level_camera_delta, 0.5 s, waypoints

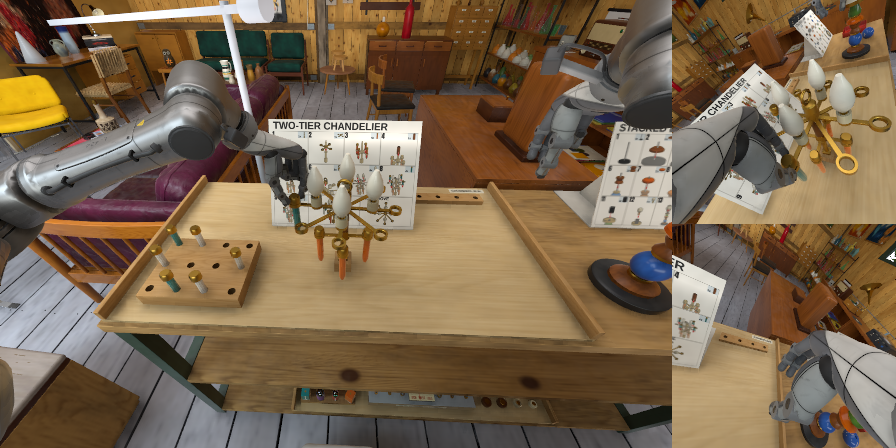R 361 222 409, 0 100 0, 46 0 89, 46, tips 13 19 134, 25 82 135, 7 82 135, -11 44 71. L -88 314 431, 9 99 -10, -74 0 -67, 11, tips 15 -31 135, 16 -68 136, 7 -48 67, -12 -47 60. Base. Camera 1335, 0 67 74, 100 0 0

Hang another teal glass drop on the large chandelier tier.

R500500500t500499500i500500500r500500499 L497467499502506501513t499508499i500490499m500500505r500501505 B500500500
